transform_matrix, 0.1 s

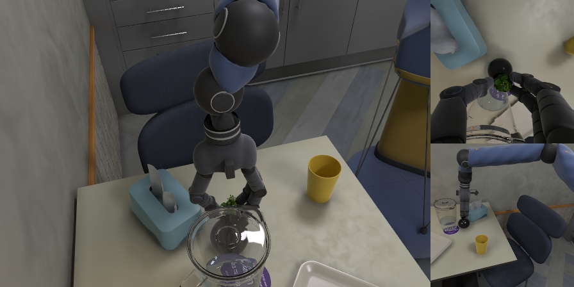R 930 -354 132, 5 8 -100, -66 75 3, 30, tips 0 -28 176, 15 24 178, -15 25 179. Camera 1302 -130 716, -60 -40 -69, -52 86 -5
matrix: -0.750 -0.660 0.045 0.930 -0.656 0.751 0.075 -0.354 -0.084 0.027 -0.996 0.132; gripper: 0.030; thumb: 0.000 -0.028 0.176; index: 0.015 0.024 0.178; middle: -0.015 0.025 0.179

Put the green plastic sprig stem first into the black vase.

matrix: -0.729 -0.680 0.076 0.930 -0.674 0.733 0.091 -0.354 -0.118 0.015 -0.993 0.131; gripper: 0.035; thumb: 0.000 -0.031 0.176; index: 0.015 0.028 0.178; middle: -0.015 0.028 0.179
